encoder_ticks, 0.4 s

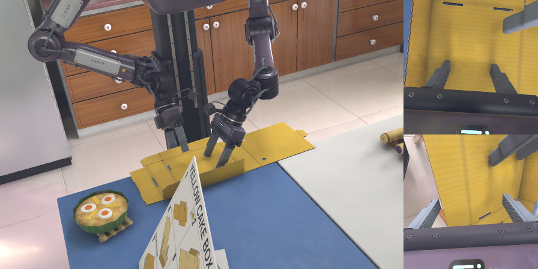R joints -13 46 -68 115 48 -46 -57, 282 -150 778, 57 1 -82, 82 2 57, 110. L joints 5 0 -26 80 -57 -55 -8, 379 -82 778, 2 -50 -86, -100 -3 0, 70. Torso joints 811. Base. Camera 1396 -458 1534, -81 28 -53, 38 92 -9
1896,2572,1270,3354,2590,1527,1399,110,2100,2051,1754,2959,1405,1426,1963,70,811,0,0,2048

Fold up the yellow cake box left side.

1906,2572,1283,3350,2560,1516,1415,110,2101,2054,1748,2950,1419,1430,1954,70,811,0,0,2048
